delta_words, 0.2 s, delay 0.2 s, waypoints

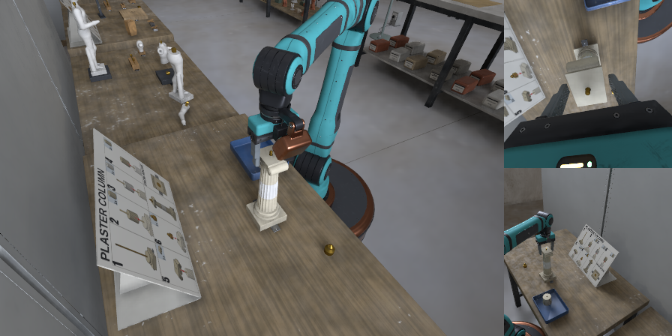R 56 478 560, 0 100 0, 89 0 46, 74. Camera 717, 1 68 73, 100 -2 0

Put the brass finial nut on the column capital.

R up 20 cw 1
